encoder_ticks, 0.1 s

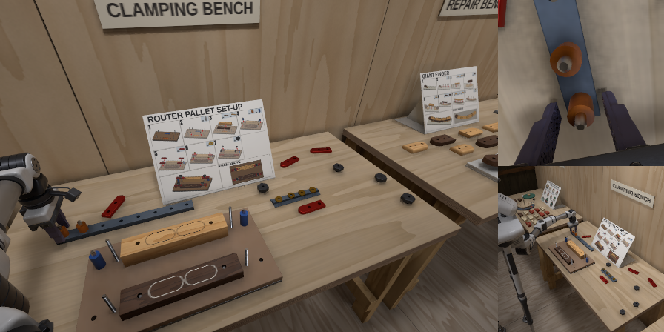R joints -52 90 90 45 91 90 94, 846 338 33, 1 0 -100, -100 -4 -1, 44. Torso joints 555. Base. Head -18 36. Camera 253 -28 582, 77 -26 -58, -32 -95 0
1458,3071,3067,2565,3078,3068,3117,44,555,0,0,2048,1838,2453

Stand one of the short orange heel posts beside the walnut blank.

1458,3071,3067,2565,3078,3068,3117,4,555,0,0,2048,1838,2453
